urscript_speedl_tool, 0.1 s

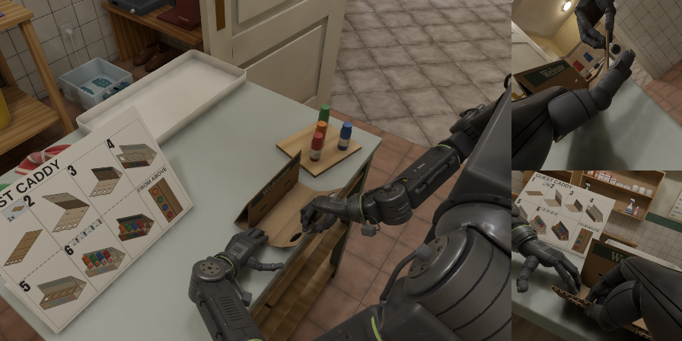R 129 769 556, -50 85 -16, -75 -33 57, 0, tips 13 34 103, 19 42 104, 4 46 103, -10 42 102, -23 45 91. L 6 850 532, 22 90 38, -46 44 -77, 34, tips 93 -46 46, 18 -92 103, 4 -94 105, -11 -94 101, -28 -77 91. Base. Camera 838, 1 72 69, 100 -1 0

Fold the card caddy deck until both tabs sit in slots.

speedl(in_tool([0.012, 0.038, -0.007, 0.34, 0.02, 0.16]), a=5) # right
rq_move(255) # right
set_thumb([0.000, 0.000, 0.000]) # right
set_index([0.000, 0.000, 0.000]) # right
set_middle([0.000, 0.000, 0.000]) # right
set_ring([0.000, 0.000, 0.000]) # right
set_little([0.000, 0.000, 0.000]) # right
speedl(in_tool([0.000, 0.000, 0.000, 0.00, 0.00, 0.00]), a=5) # left
rq_move(198) # left
set_thumb([0.000, 0.000, 0.000]) # left
set_index([0.000, 0.000, 0.000]) # left
set_middle([0.003, 0.009, -0.004]) # left
set_ring([0.000, 0.000, 0.000]) # left
set_little([0.000, 0.000, 0.000]) # left
set_base([0.000, 0.000, 0.00])
